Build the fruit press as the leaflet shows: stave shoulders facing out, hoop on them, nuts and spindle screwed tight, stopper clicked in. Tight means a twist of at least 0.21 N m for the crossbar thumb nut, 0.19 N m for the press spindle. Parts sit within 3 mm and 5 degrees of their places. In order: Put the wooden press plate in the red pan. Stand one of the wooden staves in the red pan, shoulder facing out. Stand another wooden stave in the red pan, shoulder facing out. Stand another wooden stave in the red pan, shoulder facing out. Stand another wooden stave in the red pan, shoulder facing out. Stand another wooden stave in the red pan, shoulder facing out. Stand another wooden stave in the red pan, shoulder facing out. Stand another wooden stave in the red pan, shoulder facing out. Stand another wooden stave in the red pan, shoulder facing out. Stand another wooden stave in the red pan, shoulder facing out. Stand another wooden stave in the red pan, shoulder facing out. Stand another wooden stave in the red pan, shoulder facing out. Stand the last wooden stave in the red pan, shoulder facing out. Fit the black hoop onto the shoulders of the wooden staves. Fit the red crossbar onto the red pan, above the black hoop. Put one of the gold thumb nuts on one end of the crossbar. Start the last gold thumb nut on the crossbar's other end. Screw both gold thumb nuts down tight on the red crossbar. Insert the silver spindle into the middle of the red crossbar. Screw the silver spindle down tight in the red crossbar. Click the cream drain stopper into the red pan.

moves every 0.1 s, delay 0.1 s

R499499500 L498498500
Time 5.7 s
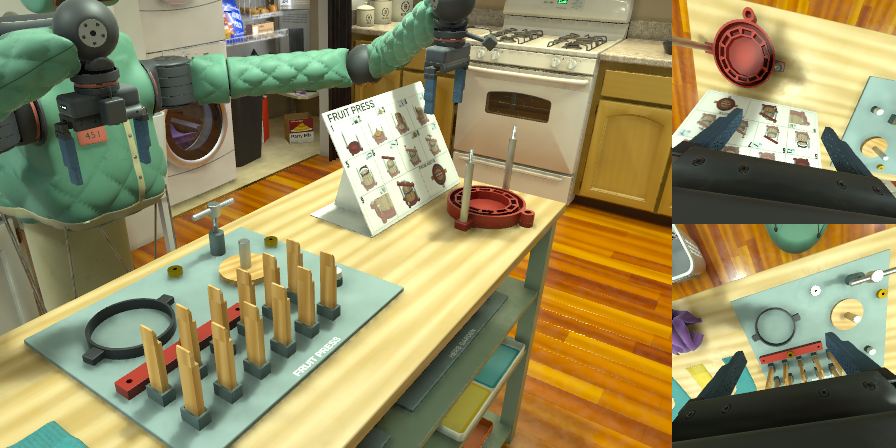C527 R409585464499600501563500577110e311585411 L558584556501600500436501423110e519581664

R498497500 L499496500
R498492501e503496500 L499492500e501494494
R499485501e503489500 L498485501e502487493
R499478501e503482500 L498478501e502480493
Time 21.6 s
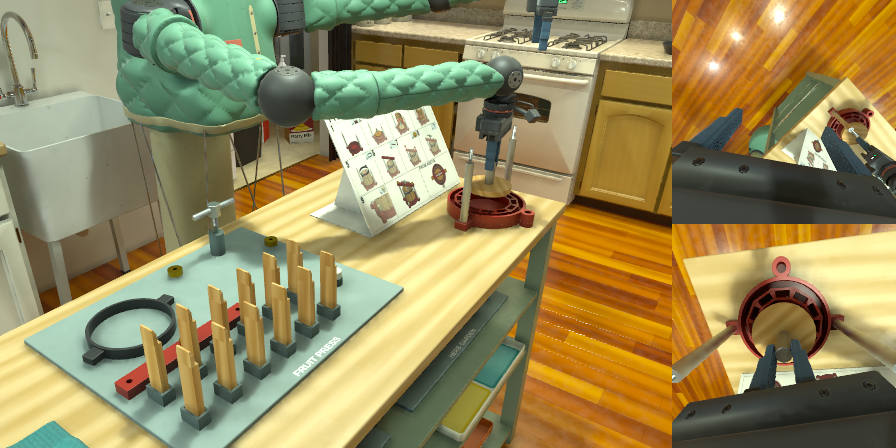C527 R595628573501600499451500413021e473572530 L637568652501600501484501401110e583542763

hold
R498497500
hold
hold
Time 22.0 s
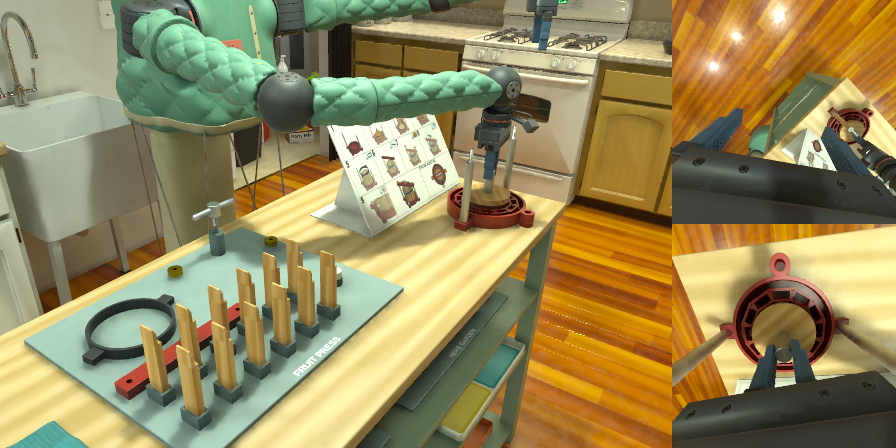C527 R595630573501600499451500413021e473573530 L637567652501600501484501401110e583542763

hold
hold
R498498499
hold
hold
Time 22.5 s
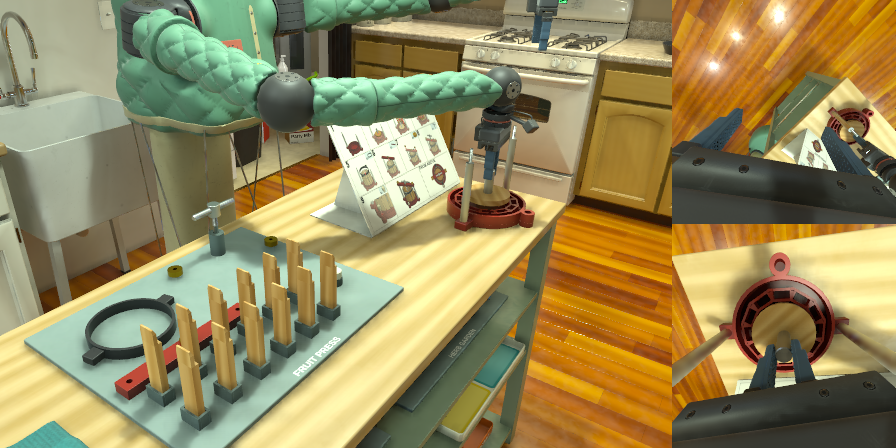C527 R595630572501600500451500413021e473573530 L637568652501600501484501401110e583542763

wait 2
R498498501
R498499502
R498501501
R499502500
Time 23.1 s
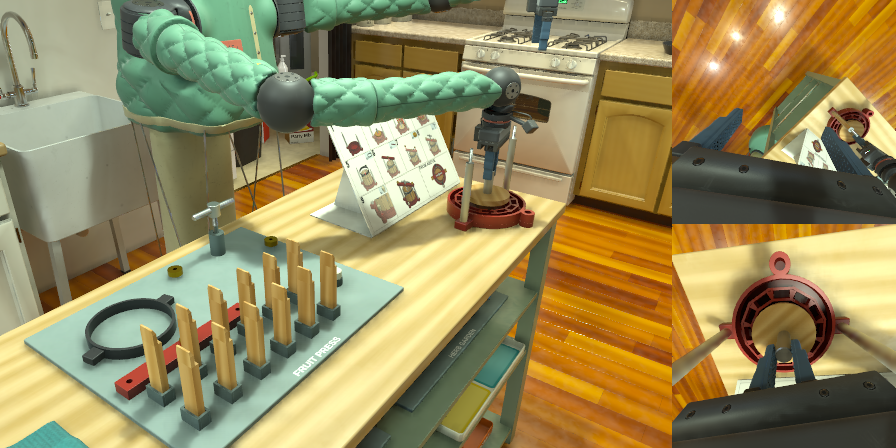C527 R595631573501600499451500413021e473573530 L637568652501600501484501401110e583542763

R499503500
R498503500
R498503500
R499503500
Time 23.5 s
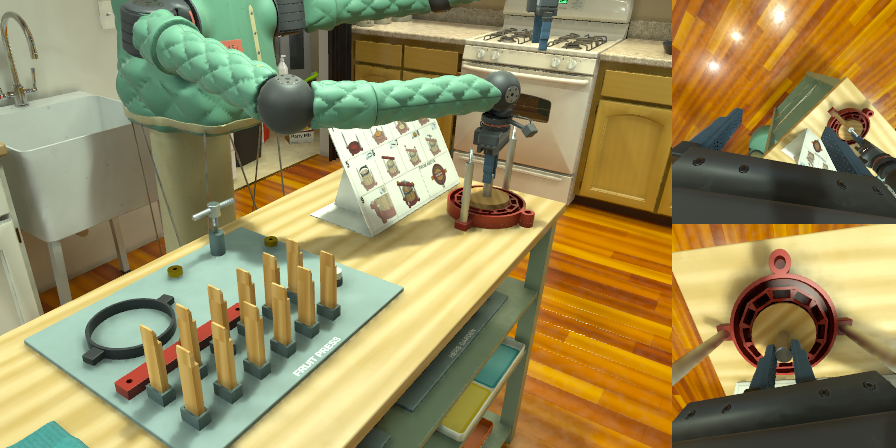C527 R595633573501600499451500413021e473574531 L637568652501600501484501401110e583542763

R499503500
R498503500
R498503500
R499503500
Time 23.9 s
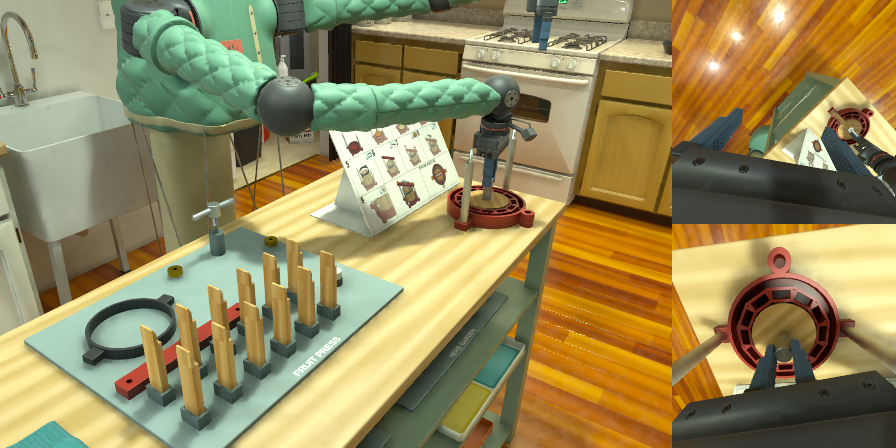C527 R595636573501600499451500413021e473575531 L637568652501600501484501401110e583542763

R499503500
R499503500
hold
R498499500
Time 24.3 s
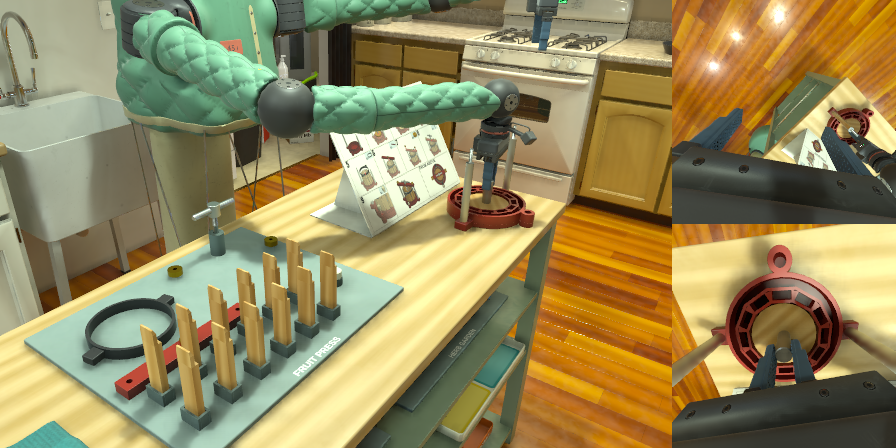C527 R595637573501600500451500413021e473576531 L637568652501600501484501401110e583542763

hold
hold
R498499500500500500515
R498499500500500500508
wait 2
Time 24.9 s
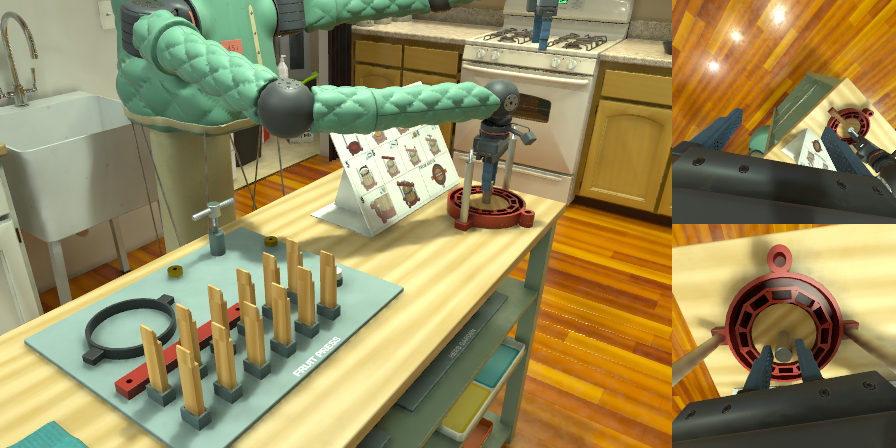C527 R595638573501600499451500413029e473576531 L637568652501600501484501401110e583542763

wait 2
R499492500
R499480500
R499463500
R499449499
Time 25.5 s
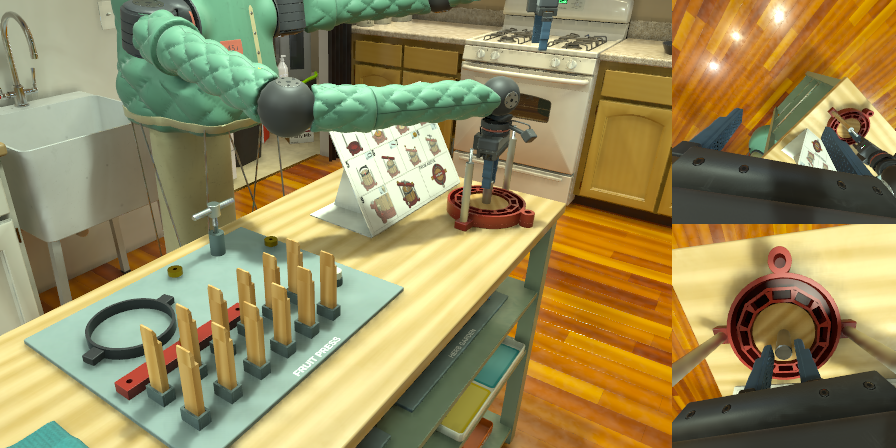C527 R595633573501600500451500413029e473573530 L637568652501600501484501401110e583542763

R498440499
R497438499
R490439491
R479449478500501500500
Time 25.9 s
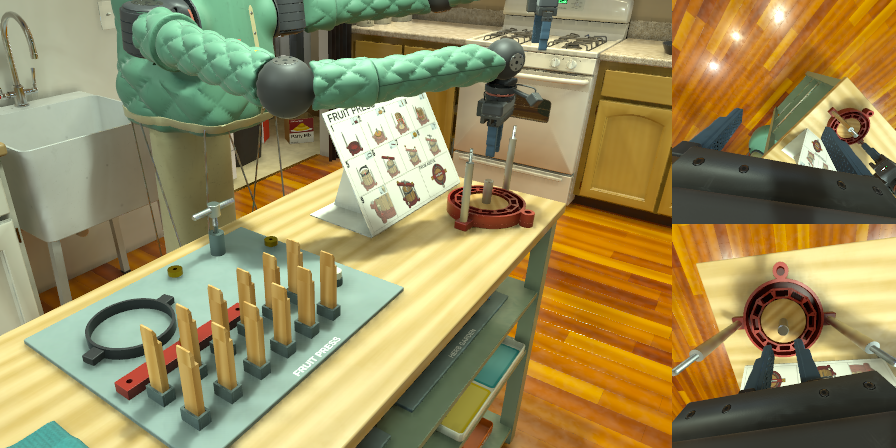C527 R595609572501600499451500413029e472560528 L637567652501600501484501401110e583542763

R468461464
R461474457
R458485454500501501500
R457491453500502501500
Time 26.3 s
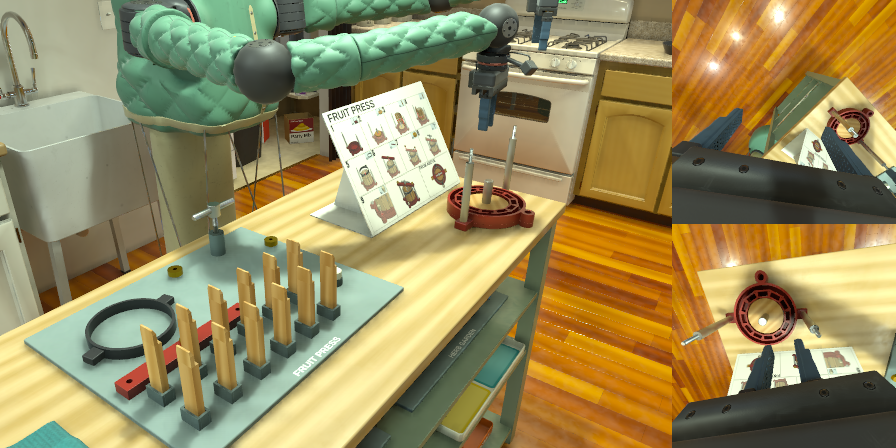C527 R582595557502600499450500413029e457555516 L637567652501600501484501401110e583542763

R457495454
R458497454500501500500
R457498452500502500500
R457498451
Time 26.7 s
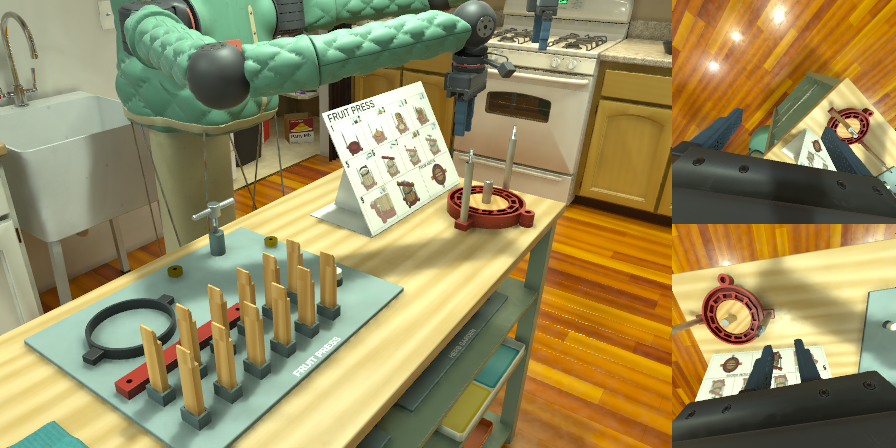C527 R565593538502600499448500415029e438556504 L637568652501600501484501401110e583542763

R457498451
R457498452500501501500
R456498453500502501500
R456498452
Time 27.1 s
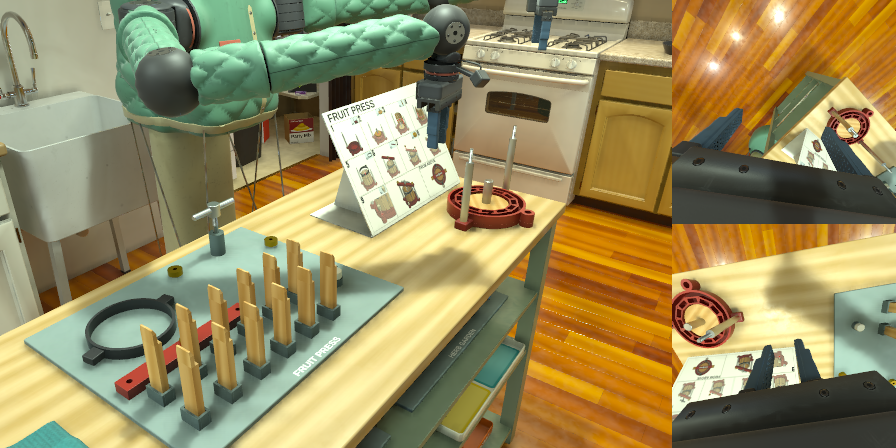C527 R548593517501600499446500416029e419556497 L637567652501600501484501401110e583542763

R456498452500501500500
R456497451500501500500
R457497452500502500500
R458498453
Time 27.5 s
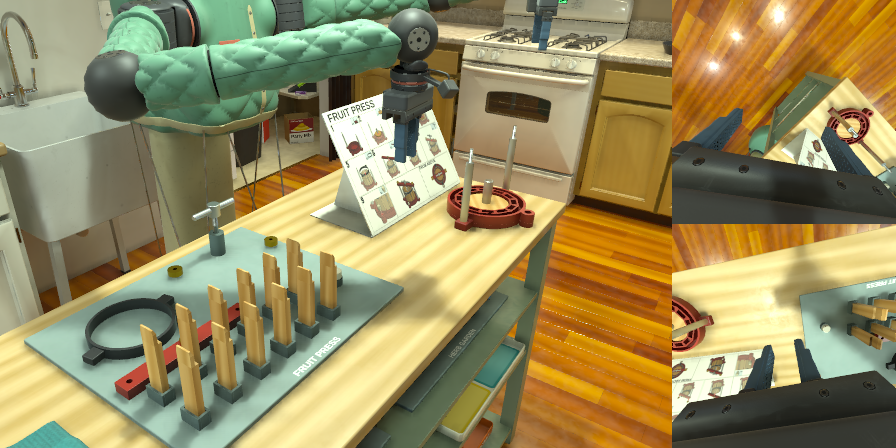C527 R530592497501600499445500417029e400556492 L637567652501600501484501401110e583542763

R457500452500501500500
R457502452500501500500
R458507453500502500500
R457512452
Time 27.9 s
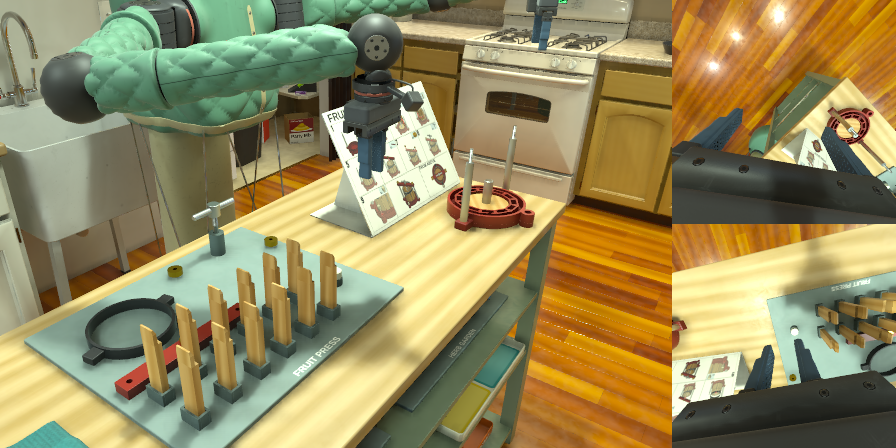C527 R513593477501600499443500418029e384557491 L637567652501600501484501401110e583542763

R463523458500501500500e480508500
R472536468e486512501
R482547481e495517501
R492552492e503519501
